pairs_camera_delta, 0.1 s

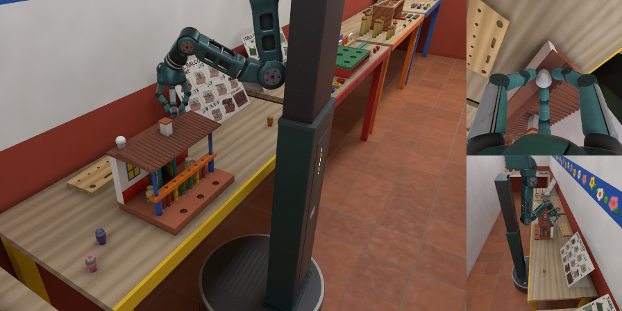R -195 -155 1268, 0 85 53, 92 20 -32, 33, tips 0 -25 153, 21 12 152, -21 12 152. Base. Camera 774, 0 -85 -53

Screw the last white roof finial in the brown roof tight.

position x=-1 y=+0 z=+0 rotation rx=+0.1 ry=-7.1 rz=-3.8 thumb thumb_x=+0 thumb_y=+1 thumb_z=+0 index index_x=+0 index_y=+0 index_z=+0 middle middle_x=+0 middle_y=+0 middle_z=+0 | base forward=+0 left=+0 turn_left=+0.0
